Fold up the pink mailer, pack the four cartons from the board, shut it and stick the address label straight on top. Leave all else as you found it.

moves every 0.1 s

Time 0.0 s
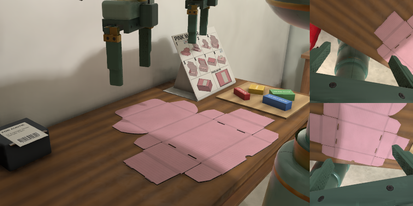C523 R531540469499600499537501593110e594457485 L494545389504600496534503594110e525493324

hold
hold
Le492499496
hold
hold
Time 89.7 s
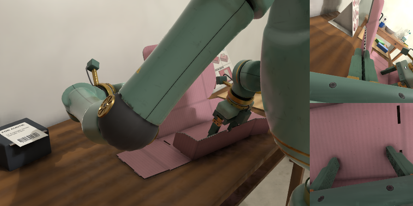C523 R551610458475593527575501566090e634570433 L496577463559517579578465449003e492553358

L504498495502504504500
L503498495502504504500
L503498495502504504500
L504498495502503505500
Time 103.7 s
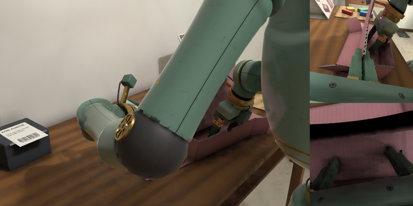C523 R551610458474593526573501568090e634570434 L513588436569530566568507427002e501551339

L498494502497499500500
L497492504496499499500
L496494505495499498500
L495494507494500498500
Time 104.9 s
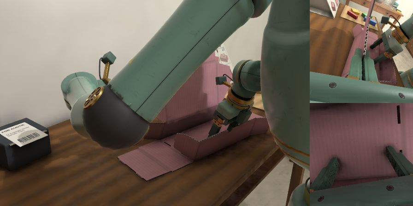C523 R551610458475593525573501568090e634570433 L504578448573532561568481429002e489547350

L487498517489500494500
L486500517489500493500
L486501516489500493500
L487502515490500494500
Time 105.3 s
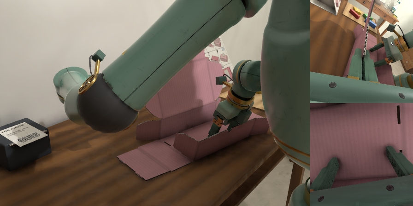C523 R551610458475593526574501568090e634570433 L499578455576533556565465433002e485546360

L489502513492500495500
L493501507495500497500
hold
hold
L498500500
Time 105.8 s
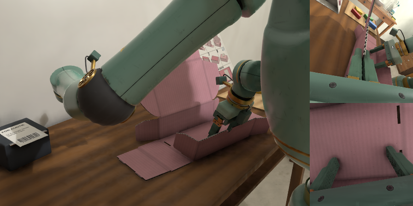C523 R551610458475593526574501568090e634570433 L497578457577533555564458435002e483546366

hold
hold
hold
L499502500501500499524
L498503500
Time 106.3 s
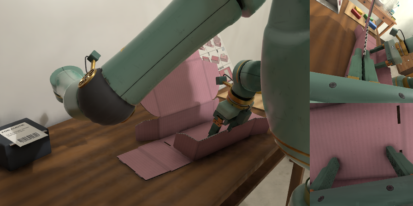C523 R551610458475593526574501568090e634570433 L497578458577532555564458435013e484546366

hold
L498500500499500500508
L492497495
L483494489500500500500
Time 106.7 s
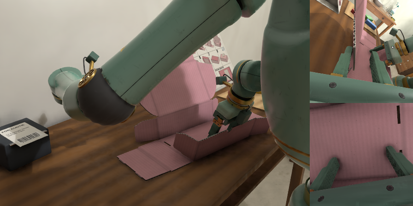C523 R551610458475593526574501568090e634570433 L496578457577532555564458435034e483545366

L476493487e496495496
L475493488e497496499
L484495493
L493498498
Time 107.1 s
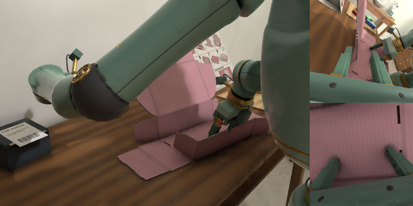C523 R551610458475593526574501568090e634570433 L487575452577532555564458435034e481543365

hold
hold
hold
hold
L498503501494497497497e502502499
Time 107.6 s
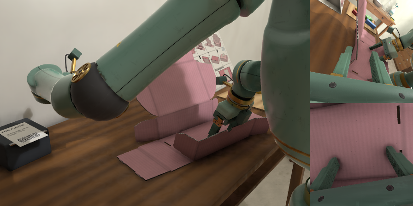C523 R551610458475593526574501568090e634570433 L487575452577532555563458435034e481543365

L497505501488494494494e503504499
L497507501485493493500e502501498
L496506501485493493500
L496506501485493493500
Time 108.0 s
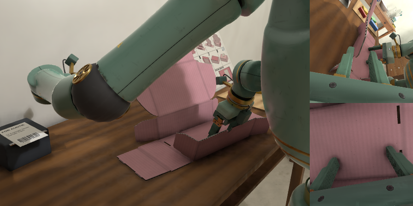C523 R551610458475593526574501568090e634570433 L485577452575536556564439453028e482543364

L496506501485493493495
L496507500485493493500
L496507500485493493500
L496506501485493492500
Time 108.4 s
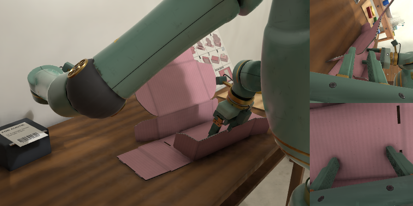C523 R551610458475593526574501568090e634570433 L484579452573540555561425474023e480541363

L496505501485493493495
L496506500485493493500
L496506500486493493497
L496506501486492493500
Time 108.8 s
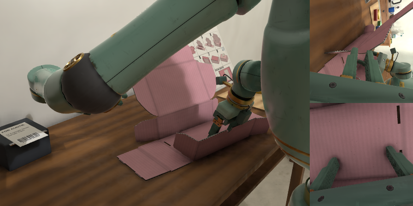C523 R551610458475593526574501568090e634570433 L483581452572544554554416497015e479539363

L496507500485493493497
L496506500485493493500
L496507500485493493500
L497509500486494495500
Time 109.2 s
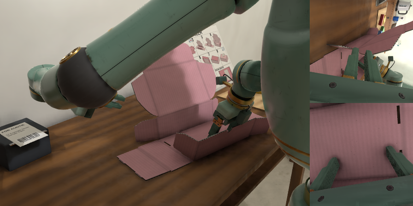C523 R551610458475593526574501568090e634570433 L482583453571548551545413518012e477537364

L498512501488495497496
L499518501489496500500
L499524502491497503494
L500528503493499505500
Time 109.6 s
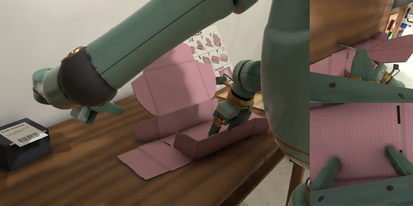C523 R551610458475593526574501568090e634570433 L481591453568556547543417536000e477538366

L502529504494500506500
L506527506496500506500
L509525508497500504500
L512524510498500502500
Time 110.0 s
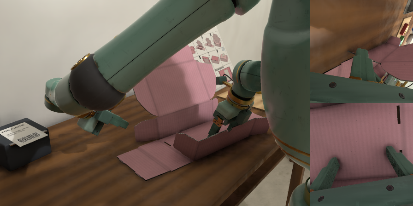C523 R551610458475593526574501568090e634570433 L484603456565563543549422540000e480541370

L514522513499499502500
L517520514
L517518513
L510512509500500500500
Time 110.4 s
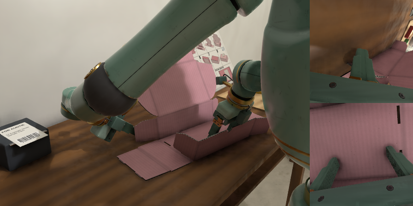C523 R551610458475593526574501568090e634570433 L491611461564564543549423541000e484546375

L503505504
hold
hold
hold
L500500498
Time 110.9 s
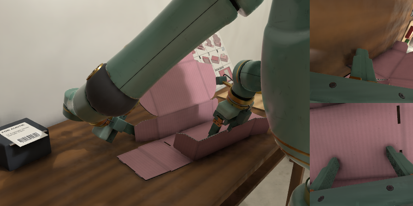C523 R551610458475593526574501568090e634570433 L491611461564564543549423541000e484547376

L500501495
L500501494499500500500
L500500495
L501500495499500501500
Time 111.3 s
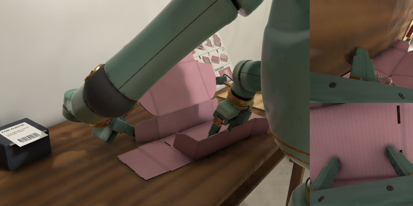C523 R551610458475593526574501568090e634570433 L492611459563564543550424541000e484546374

L500501495
L500501494
L500500495
L501500495
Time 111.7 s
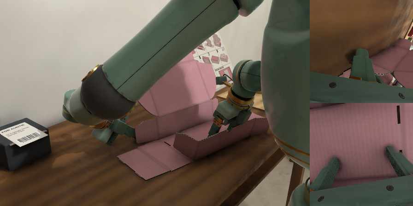C523 R551610458475593526574501568090e634570433 L492611457563565543550424542000e484546371

L501500495
L501501494499500501500
L500501494
L501501494
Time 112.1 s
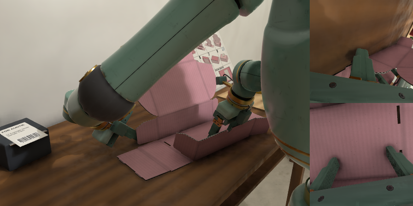C523 R551610458475593526574501568090e634570433 L493611454562566542551425542000e483545368

L500500495
L501500495
L502500495
L503501495
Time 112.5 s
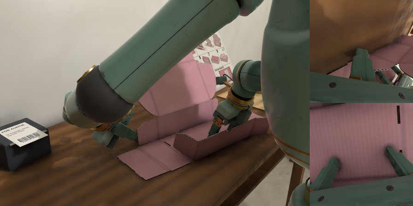C523 R551610458475593526574501568090e634570433 L493611452562566542551425542000e483545365

L503501495
L502500496
L502500496
L502501496
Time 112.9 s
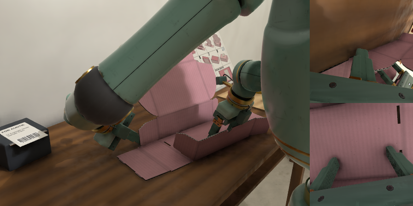C523 R551610458475593526574501568090e634570433 L495611449562566542551425542000e483544363

L502501495
L502500495499500501500
L503500496
L504501496
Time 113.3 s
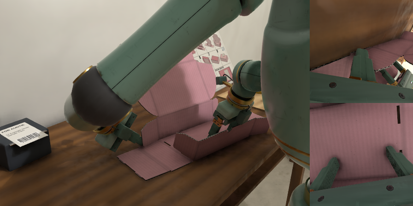C523 R551610458475593526574501568090e634570433 L496611447561567542552426543000e483544361

L504501496499500501500
L504500496
L504500497499501501500
L504500497499501501500
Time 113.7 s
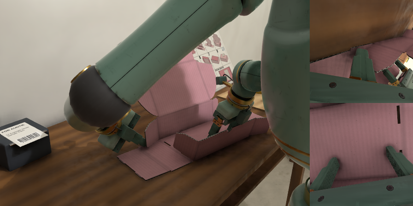C523 R551610458475593526574501568090e634570433 L498611446560568541553427544000e482543358

L504500498499500501500
L504500498499500502500
L505500498498500502500
L505500498e496495498
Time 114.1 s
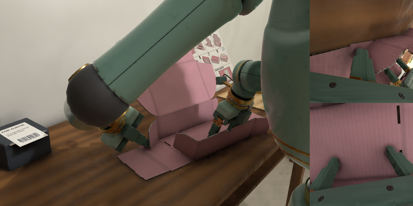C523 R551610458475593526574501568090e634570433 L500611444558571540555429545000e482542357

L505500499499500501500
L505500499499500502500
L505499499
L505499500498500501500
